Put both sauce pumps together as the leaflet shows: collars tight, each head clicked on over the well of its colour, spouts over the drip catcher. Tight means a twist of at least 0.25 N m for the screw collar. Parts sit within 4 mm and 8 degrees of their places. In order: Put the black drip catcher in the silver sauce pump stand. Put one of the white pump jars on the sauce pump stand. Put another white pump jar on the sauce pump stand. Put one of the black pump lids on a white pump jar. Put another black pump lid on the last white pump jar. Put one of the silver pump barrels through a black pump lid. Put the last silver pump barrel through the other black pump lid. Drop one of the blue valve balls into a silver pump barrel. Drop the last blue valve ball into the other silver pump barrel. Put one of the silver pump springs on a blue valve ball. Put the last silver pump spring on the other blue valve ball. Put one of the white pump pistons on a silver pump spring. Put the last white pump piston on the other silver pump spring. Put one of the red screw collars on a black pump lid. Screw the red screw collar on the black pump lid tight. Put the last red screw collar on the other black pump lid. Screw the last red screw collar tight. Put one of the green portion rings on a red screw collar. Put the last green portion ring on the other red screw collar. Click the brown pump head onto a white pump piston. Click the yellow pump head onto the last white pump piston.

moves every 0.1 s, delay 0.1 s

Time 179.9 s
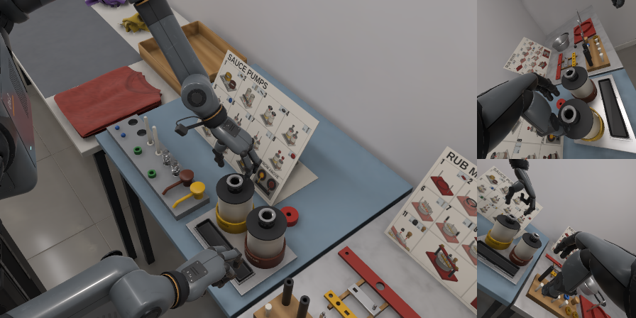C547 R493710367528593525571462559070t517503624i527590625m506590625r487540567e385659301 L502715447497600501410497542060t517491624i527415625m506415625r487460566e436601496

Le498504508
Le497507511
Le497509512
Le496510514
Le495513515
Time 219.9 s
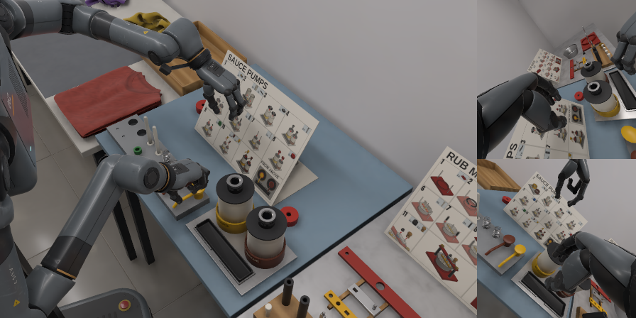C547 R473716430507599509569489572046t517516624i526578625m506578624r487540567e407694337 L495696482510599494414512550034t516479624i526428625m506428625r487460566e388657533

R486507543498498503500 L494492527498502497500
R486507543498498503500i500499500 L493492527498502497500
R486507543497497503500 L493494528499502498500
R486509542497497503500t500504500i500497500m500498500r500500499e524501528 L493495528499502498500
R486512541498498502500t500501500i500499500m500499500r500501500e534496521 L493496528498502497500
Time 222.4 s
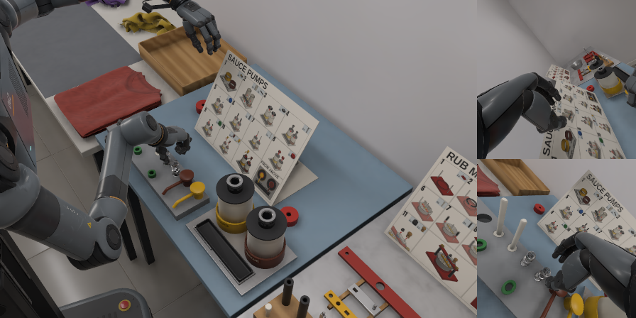C547 R456745485499600501564500576042t517518624i526576625m506576624r487540567e432694377 L481687537526594477428535560034t516479624i526428625m506428625r487460566e368649539

R500511500
R499512500e501499501
R499512500
R500511500
R500511500
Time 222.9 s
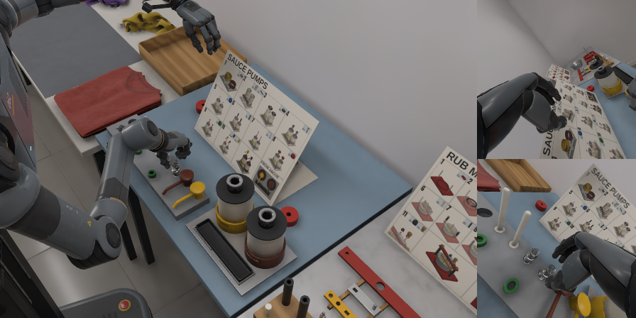C547 R456751485499600501565500576042t517518624i526576625m506576624r487540567e432694378 L481687537526594477428535560034t516479624i526428625m506428625r487460566e368649539

R500509500
R500507499
hold
R500501500
hold
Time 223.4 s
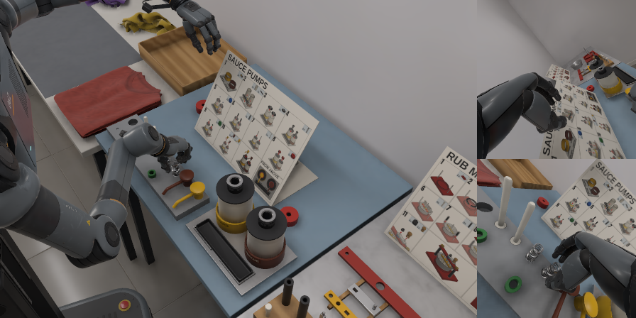C547 R456755485499600501564500576042t517518624i526576625m506576624r487540567e431694378 L481687537526594477428535560034t516479624i526428625m506428625r487460566e368649539

R500500500
Rt500503500i500497500m500497500
Rt500505500i499495500m500495500
Rt500506500i499494500
Rt500505500i499494500m500495500
Rt500505500i499494500m500495500
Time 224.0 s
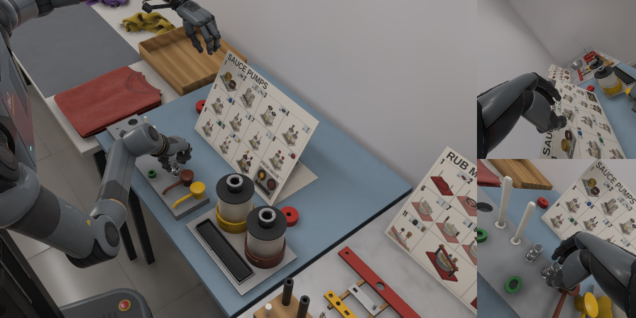C547 R456755485499600501564500576032t517523624i526570625m506571624r487540567e431694378 L481687537526594477428535560034t516479624i526428625m506428625r487460566e368649539

Rt500505500i499494500m500495500
Rt500505500i499494500m500495500
Rt500505500i499494500m500495500
Rt500505500i499494500m500495500
Rt500501499i500499499m500495500
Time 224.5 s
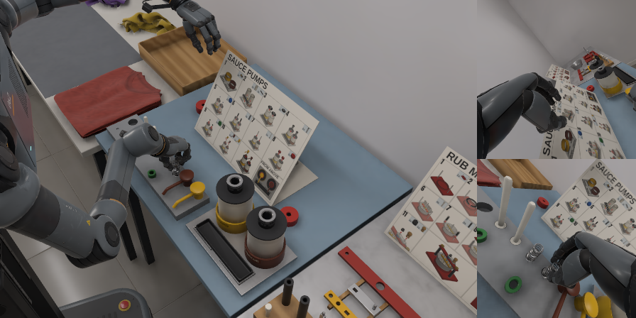C547 R456755485499600501564500576017t517529624i525562625m506563625r487540567e431694378 L481687537526594477428535560034t516479624i526428625m506428625r487460566e368649539

Rt500503499i500497499m500499500
Rt501508498i500495499m500499499r500500499
Rt501513497i499493498m500497498r500500497
hold
Rm500496498r500500497
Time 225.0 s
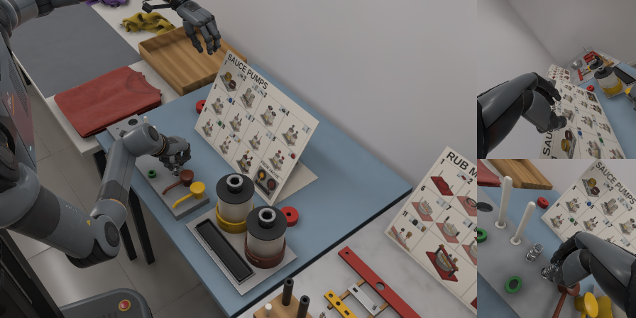C547 R456755485499600501564500576015t516530624i525560625m506562624r487540565e431694378 L481687537526594477428535560034t516479624i526428625m506428625r487460566e368649539

Rr500500497
R500497500t502512497r500500497
R500494500
R500490500r500500497
R500488500
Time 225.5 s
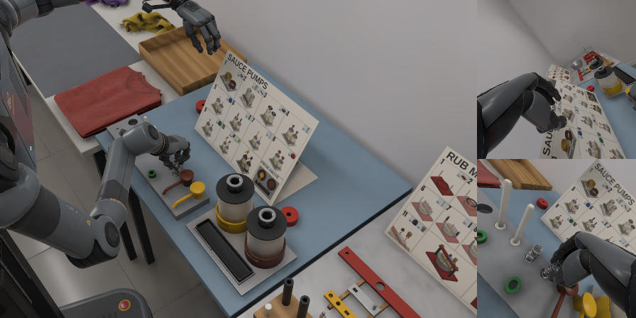C547 R456753485499600501564500576015t516530624i525561625m506562624r487540561e432694378 L481687537526594477428535560034t516479624i526428625m506428625r487460566e368649539

R500487500
R500487500i499493498r500501498
R500486500
R500486500
R500489500r500501498
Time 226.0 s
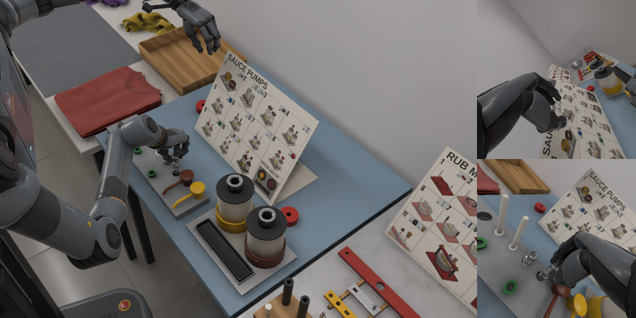C547 R456746485499600501564500576015t516530624i525561625m506562624r487541558e432693377 L481687537526594477428535560034t516479624i526428625m506428625r487460566e368649539

R500492500
hold
hold
hold
R501490498
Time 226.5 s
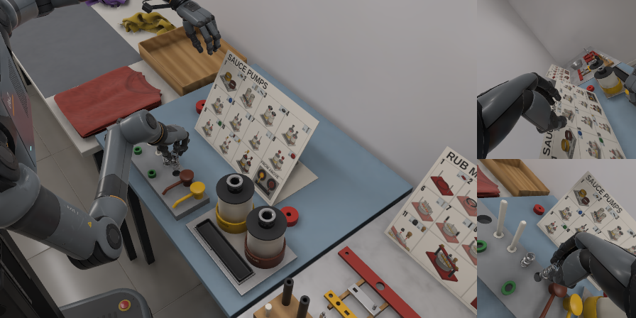C547 R456744485499600501565500576015t516530624i525561625m506562624r486542556e433693377 L481687537526594477428535560034t516479624i526428625m506428625r487460566e368649539

R502480497
R504469495e509497496
R506461494
R509456494t503512497m500495499r500501500e520492497
R510456492t503514496i499492497m500495498e531485496
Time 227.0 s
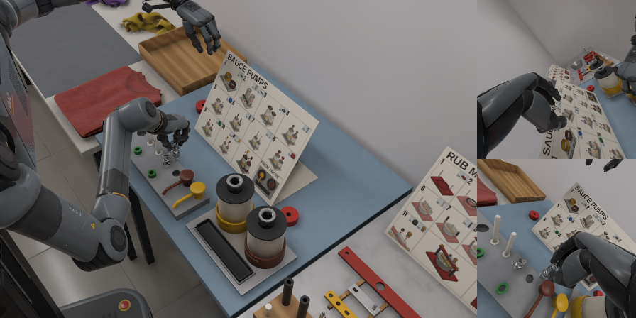C547 R459727483499600502564499576015t516530624i525561625m506562624r486542556e438692375 L481687537526594477428535560034t516479624i526428625m506428625r487460566e368649539

R514458488499501500500t503515496i499491497m500494498e530485493
R518463483499502501500
R523472477500503501500
R527479471500504500500 L499499499
R529484468500505500500
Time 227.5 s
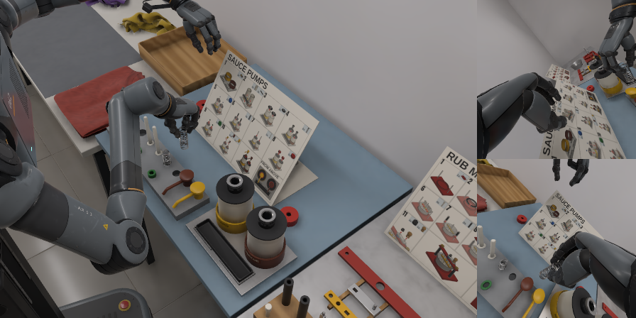C547 R468710475499600501567500574014t517530624i525560625m506562624r486543556e447687371 L481687538526594477428535560034t516479624i526428625m506428625r487460566e368649539

R531485467500505500500
R530488468499505500500e507493477
R530489470499505500500
R530490470500505500500
R530492468500505500500
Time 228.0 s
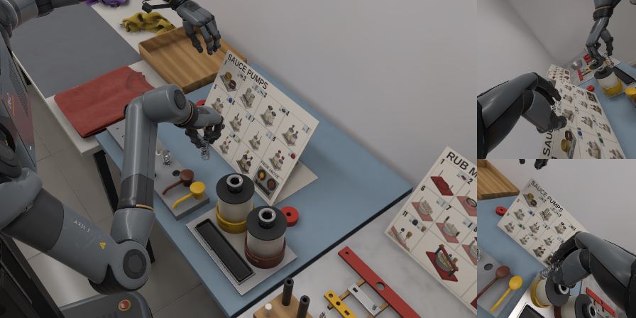C547 R486703456499600502574500567014t517530624i525560625m506562624r486543556e450684356 L481687537526594477428535560034t516479624i526428625m506428625r487460566e368649539

R531494467499504500500
R532495467499504500500
R533497467500504500500
R533499468500503499500
R532501468500503499500
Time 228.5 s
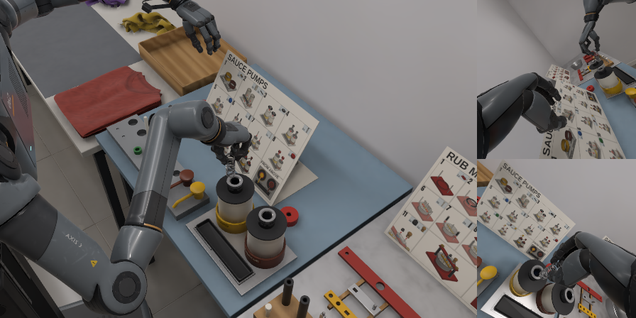C547 R503701439499600501579500562014t517530624i525560625m506562624r486543556e450681345 L481687537526594477428535560034t516479624i526428625m506428625r487460566e368649539

R532502468500503500500
R532504468500504500500
R531505469
R523506476500502499500
R513507485
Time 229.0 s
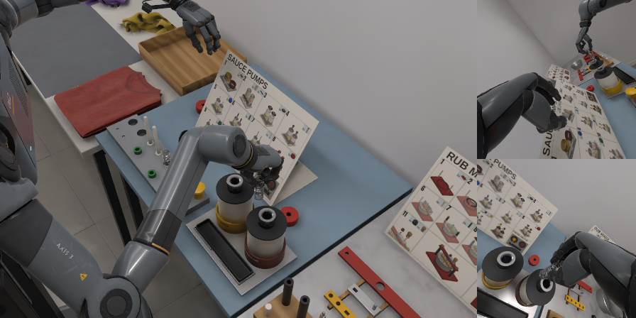C547 R519703423500600502582499558014t517530624i525560625m506562624r486543556e450678337 L481687537526594477428535560034t516479624i526428625m506428625r487460566e368649539

R506508492500501500500
R504507495
R503507496
R502507496
R502508496
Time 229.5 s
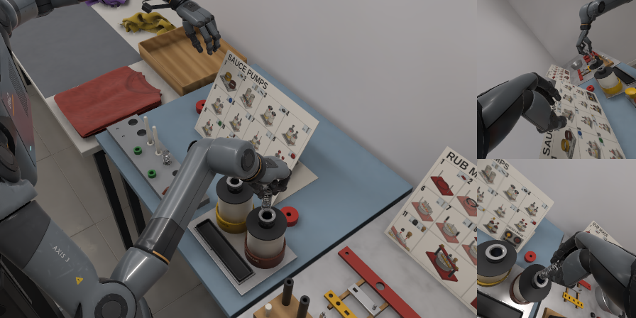C547 R521707420500600502582499557014t517530624i525560625m506562624r486543556e449678336 L481687537526594477428535560034t516479624i526428625m506428625r487460566e368649539

R502508497
R501506497
R500504498
R500502499
R500501500
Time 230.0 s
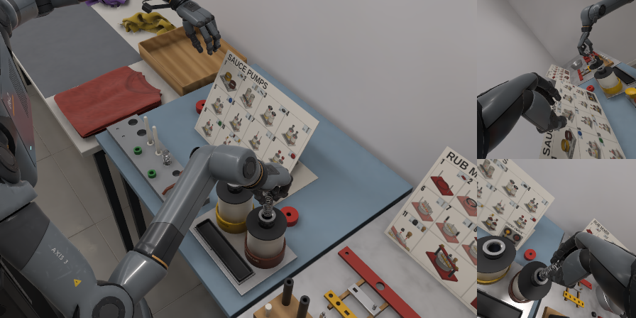C547 R522710418500600502582499557014t517530624i525560625m506562624r486543556e447678335 L481687537526594477428535560034t516479624i526428625m506428625r487460566e368649539

hold
hold
R500501500
R500502500
R499504500
R499505500
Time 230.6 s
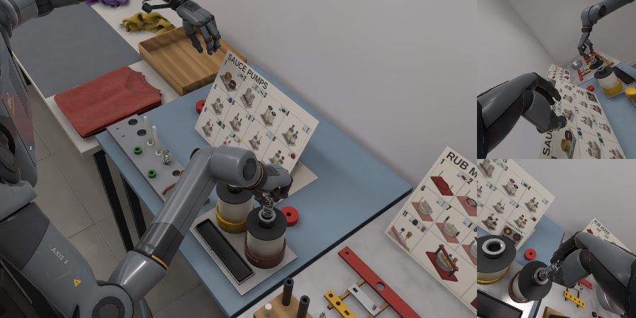C547 R522711418500600502582499557014t517530624i525560625m506562624r486543556e447679335 L481687537526594477428535560034t516479624i526428625m506428625r487460566e368649539

R500505500
R500504500
R500505499
R500506499e501498498
R499507500
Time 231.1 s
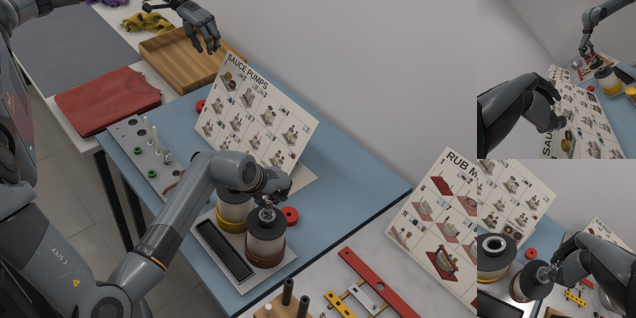C547 R522713418500600502582499557014t517530624i525560625m506562624r486543556e447679335 L481687537526594477428535560034t516479624i526428625m506428625r487460566e368649539

R500509500
R500511500
R500511500
R500512500
R500512499
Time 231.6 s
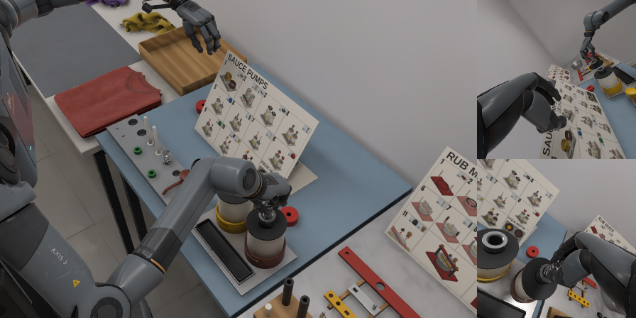C547 R522720418500600502582500557014t517530624i525560625m506562624r486543556e446680335 L481687537526594477428535560034t516479624i526428625m506428625r487460566e368649539

R500509500
R499506500
R499503500
R500501500
hold
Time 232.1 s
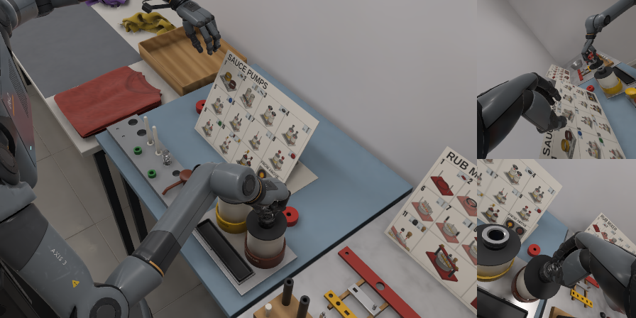C547 R522723418500600502582499557014t517530624i525560625m506562624r486543556e445681336 L481687537526594477428535560034t516479624i526428625m506428625r487460566e368649539

hold
Rt501511497i500494498m500496498
Rt500504499i500498499m500499499
Rt500499500i500501500m500501500
Rt500499500i500501500m500501500
Rt500498500i500502500m500502500
Rt500498500i500502500m500502500
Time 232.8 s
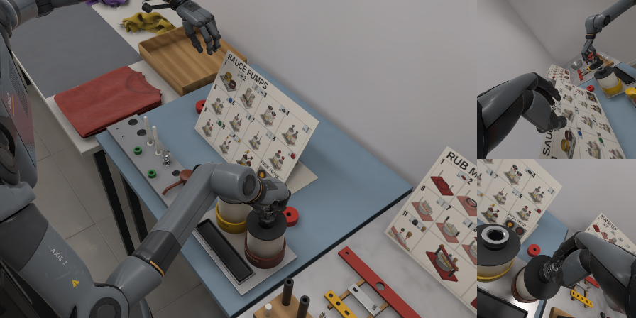C547 R522723418500600502582499557018t517528624i525562625m506563624r486543556e445681336 L481687537526594477428535560034t516479624i526428625m506428625r487460566e368649539

Rt500495500i501507500m500506500r500499502
Rt500490500i501512500m500511500r500499505
Ri501511500m500510500r500499505
Rr500499505
Rr500499505
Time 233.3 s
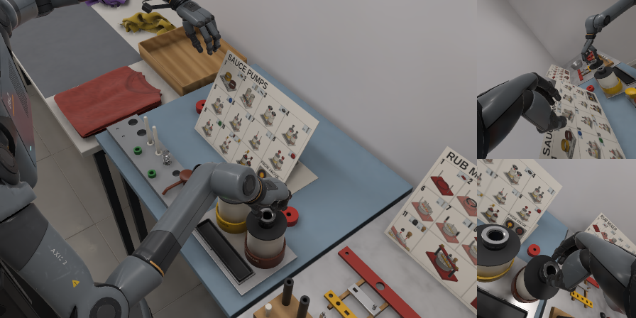C547 R522723418500600502582499557039t517519624i526574625m506575624r487542561e445681336 L481687537526594477428535560034t516479624i526428625m506428625r487460566e368649539

Rr500499504
Rr500499503
hold
hold
Rr500500501
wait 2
R500497500
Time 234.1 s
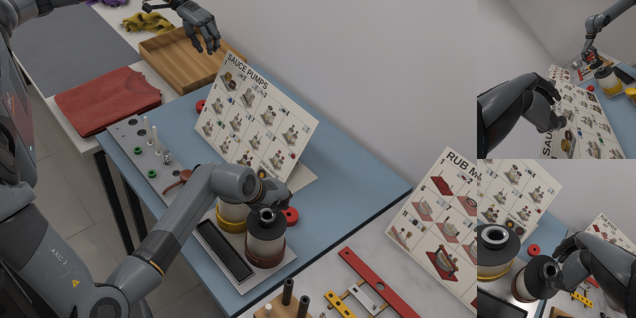C547 R522723418500600502582499557042t516517624i526576625m506576624r487540567e445681336 L481687537526594477428535560034t516479624i526428625m506428625r487460566e368649539

R500493501
R500488501
R499485501
R499483501
R499484501
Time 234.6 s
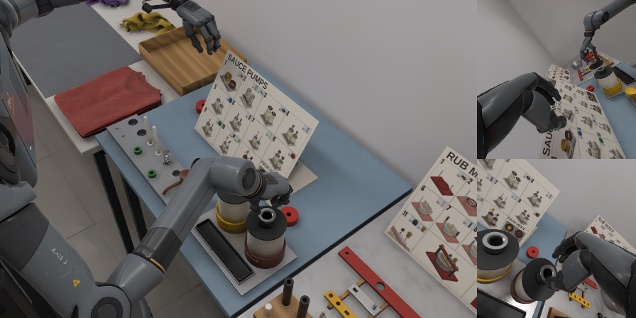C547 R522716419500600502582499557042t516517624i526576625m506576624r487540567e446679335 L481687537526594477428535560034t516479624i526428625m506428625r487460566e368649539

R499484502
R496484504
R487488515500499500500
R476493526500498500500
R470498533499497500500
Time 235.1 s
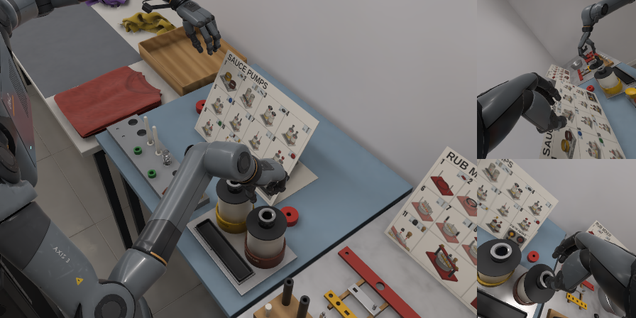C547 R518710423500600502582499558042t516517624i526576625m506576624r487540567e448679336 L481687537526594477428535560034t516479624i526428625m506428625r487460566e368649539

R469500535500497500500
R470502534500497501500
R470503533500497501500
R471503533500497500500
R471503533500497500500
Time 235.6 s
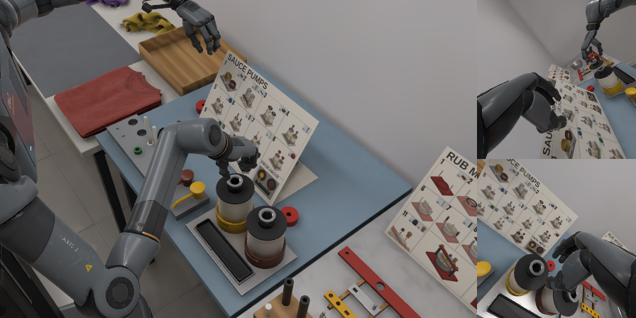C547 R500711443499600501578500562042t516517624i526576625m506576624r487540567e447684348 L481687537526594477428535560034t516479624i526428625m506428625r487460566e368649539

R470502533500497500500
R470503532500497500500
R470504532e499504521
R470506531500498500500
R470508530500498500500
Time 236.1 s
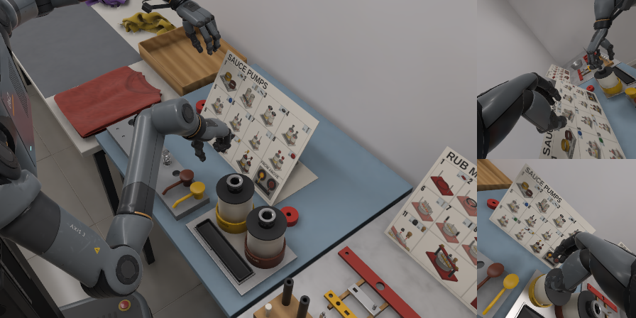C547 R484713461499600501575500566042t516517624i526576625m506576624r487540567e446687360 L481687537526594477428535560034t516479624i526428625m506428625r487460566e368649539

R470511530
R470513530
R470514530
R469515529e499500521
R469516529e504496520
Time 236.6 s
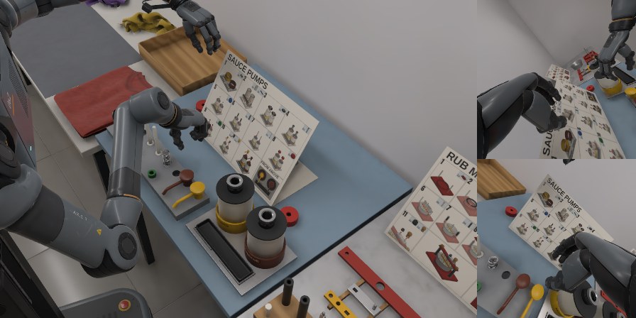C547 R467720477499600501575500566042t516517624i526576625m506576624r487540567e443689373 L481687537526594477428535560034t516479624i526428625m506428625r487460566e368649539

R471517528
R472517528
R472518528
R473519527
R480518520
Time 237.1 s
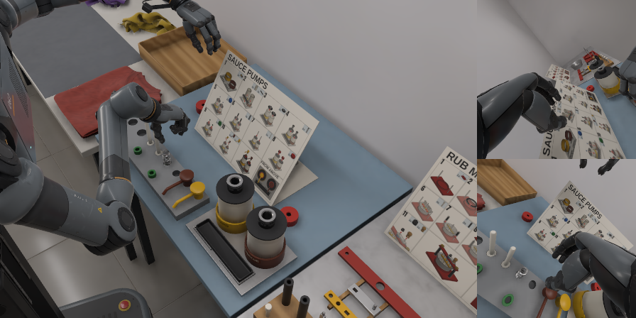C547 R454728490499600501575500566042t516517624i526576625m506576624r487540567e439689383 L481687537526594477428535560034t516479624i526428625m506428625r487460566e368649539

R488517512e495499510
R494517506
R497516503
R498516501
R498516501e504498501
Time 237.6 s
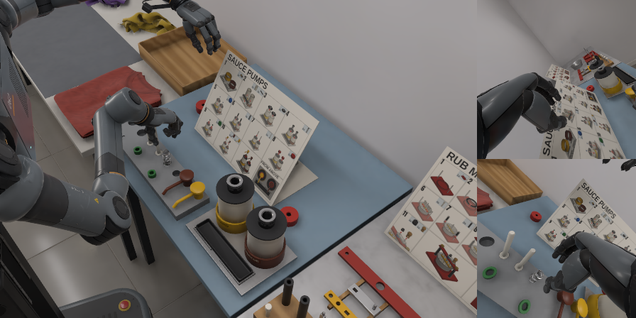C547 R449738496499600501575500566042t516517624i526576625m506576624r487540567e435689389 L481687537526594477428535560034t516479624i526428625m506428625r487460566e368649539

R498517502e510495502
R500517501
R500513500
R499509500
hold
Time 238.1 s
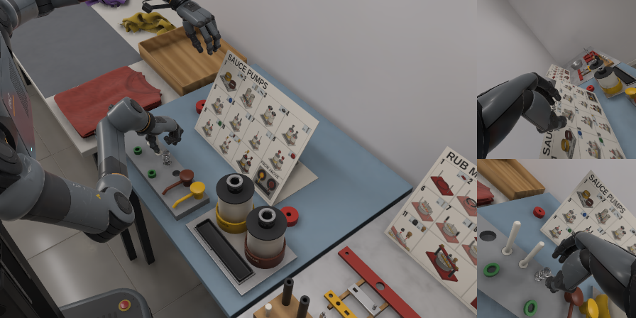C547 R448746496499600501575500566042t516517624i526576625m506576624r487540567e437688390 L481687537526594477428535560034t516479624i526428625m506428625r487460566e368649539

hold
hold
hold
R500503500
R500506500
R500509500e502498501
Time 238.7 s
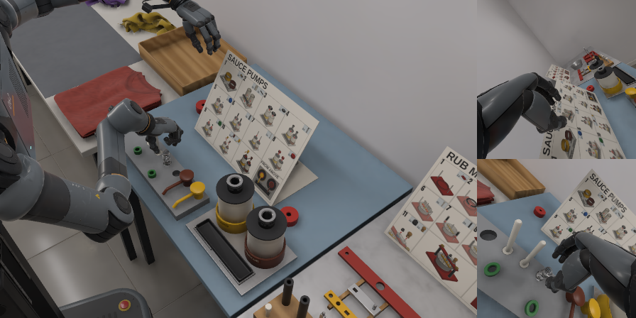C547 R448747496499600501575500566042t516517624i526576625m506576624r487540567e437688391 L481687537526594477428535560034t516479624i526428625m506428625r487460566e368649539

R500512500e505496502
R500514500
R500513500e504496503
R500510500
R501507500e506496502
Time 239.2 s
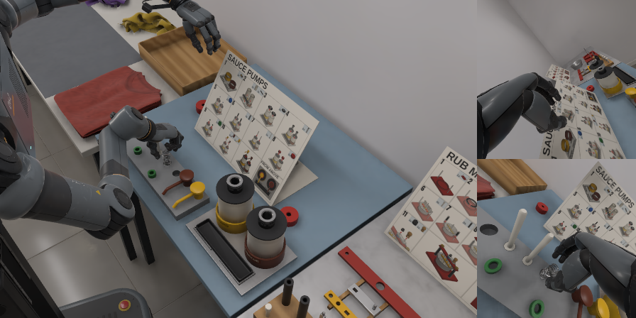C547 R448754497499600501575500567042t516517624i526576625m506576624r487540567e438686392 L481687537526594477428535560034t516479624i526428625m506428625r487460566e368649539

R500504500
hold
hold
hold
Rt500506500i499494500m500495501
hold
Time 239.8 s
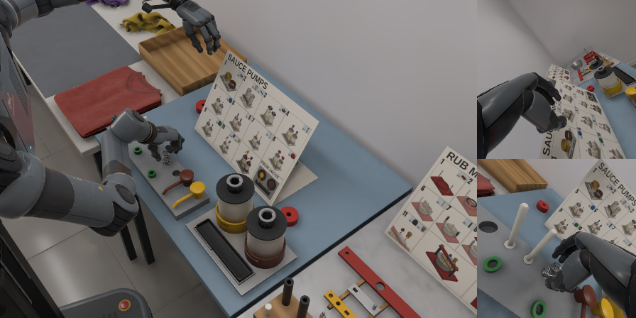C547 R448755497499600501575500567040t516518624i526575625m506575625r487540567e439686393 L481687537526594477428535560034t516479624i526428625m506428625r487460566e368649539

Rt500506500i499494500m500495500
Rt500505500i499494500m500494500
Rt500505500i499494500m500494500
Rt500505500i499494500m500494500
Rt500505500i499493500m500494500
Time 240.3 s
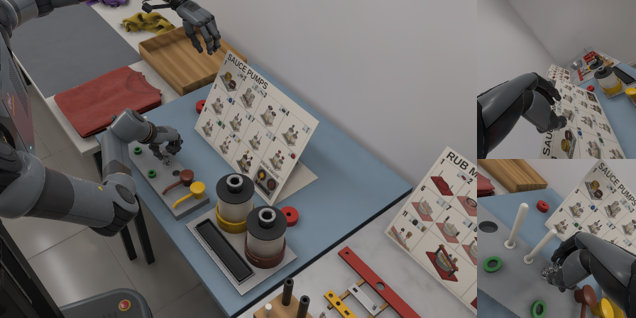C547 R448755497499600501575500567023t517526624i525565625m506566625r487540567e439686393 L481687537526594477428535560034t516479624i526428625m506428625r487460566e368649539

Rt500505500i499493500m500494500
Rt500501499i500498499m500494499
Rt501503499i500497499m500498499
Rt501509498i500495499m500498499r500500499
Rt501514497i499493498m500496498r500500497
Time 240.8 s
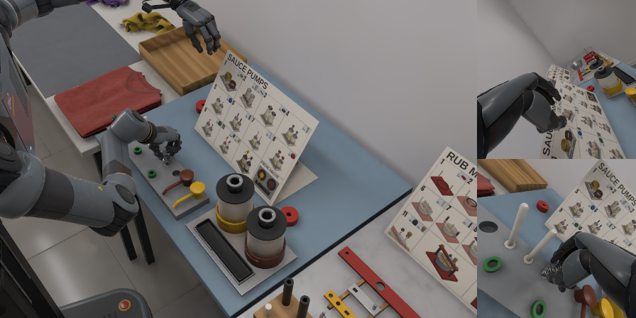C547 R448755497499600501575500567016t517528624i525561625m506561625r487540567e439686393 L481687537526594477428535560034t516479624i526428625m506428625r487460566e368649539

Rt501513497
Rr500500497
Rt502511497r500500497
Rr500500497
hold
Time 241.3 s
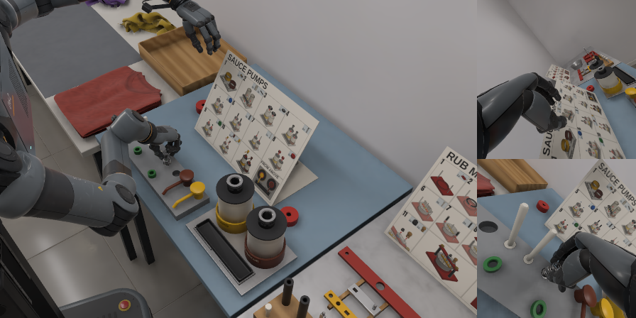C547 R448755497499600501575500567015t516529624i525560625m506561625r487540562e439686393 L481687537526594477428535560034t516479624i526428625m506428625r487460566e368649539

Rr500500497
hold
R499498500
R499495500r500501498
R500492500
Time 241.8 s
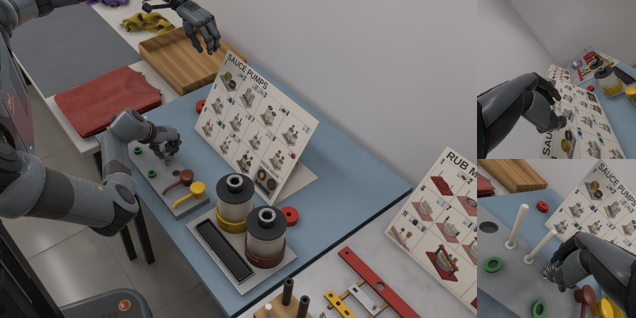C547 R448754497499600501575500567015t516529624i525560625m506561625r487541559e439686393 L481687537526594477428535560034t516479624i526428625m506428625r487460566e368649539

R500489500
R500487500r500501499
R500487500
R500486499
R500486499
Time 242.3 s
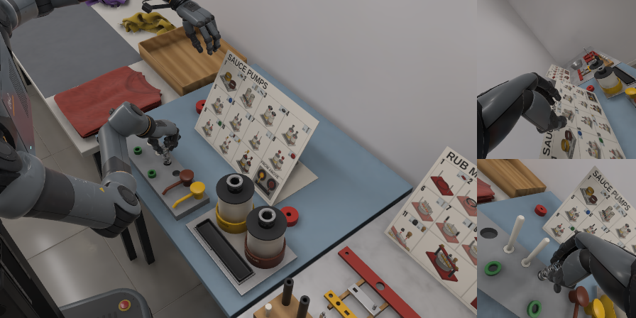C547 R448748497499600501575500567015t516529624i525560625m506561625r487542557e441686391 L481687537526594477428535560034t516479624i526428625m506428625r487460566e368649539

R501484499
R502481499e508496498
R504474497
R507465494
R508459492
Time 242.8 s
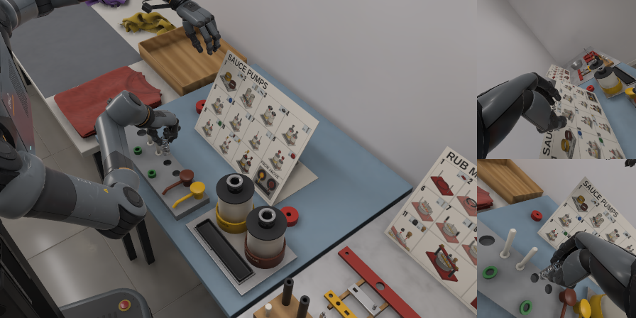C547 R450735495499600501575500566015t516529624i525560625m506561625r487542557e445684389 L481687537526594477428535560034t516479624i526428625m506428625r487460566e368649539

R509457491t502513497i499492498m500494498r500501500e514493493
R511458489t502514496i499491497m500494497
R515461485t502515496
R521467480500501500500
R527475476500502500500
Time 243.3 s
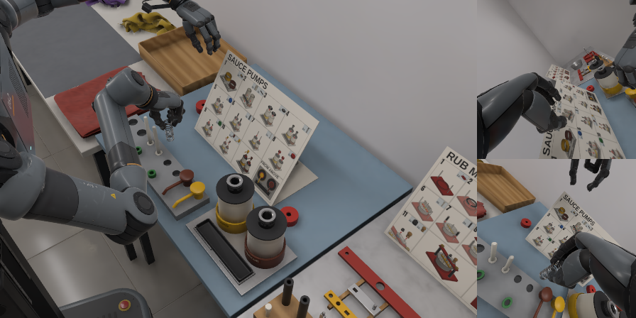C547 R457714488499600502575499566014t516529624i525560625m506560624r486543557e452681383 L481687537526594477428535560034t516479624i526428625m506428625r487460566e368649539

R531483472499503500500e513494476
R533488470499503500500
R534490471500503500500
R534492472500503500500
R534492472
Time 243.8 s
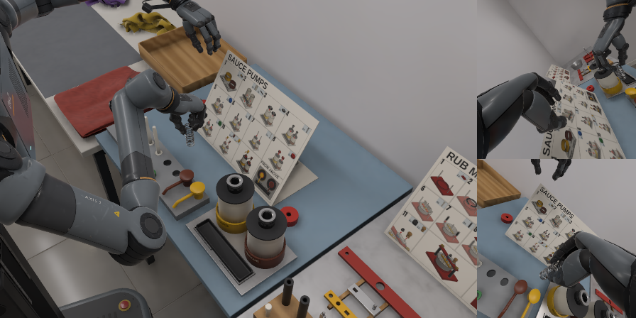C547 R473707474499600502578500563014t516529624i525560625m506560624r486543557e457679372 L481687537526594477428535560034t516479624i526428625m506428625r487460566e368649539

R533492471500502500500
R533492470500503500500e507492475
R533492471499503500500
R532493472499503500500
R528497474500503500500
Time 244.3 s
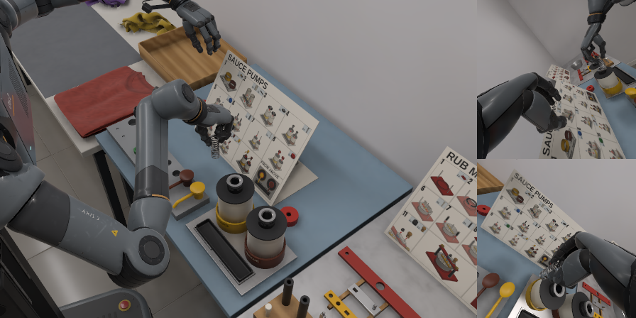C547 R492703458499600501581500558014t516529624i525560625m506560624r486543557e460675356 L481687537526594477428535560034t516479624i526428625m506428625r487460566e368649539

R521501479
R512503487
R506503492
R504504494
R504506495
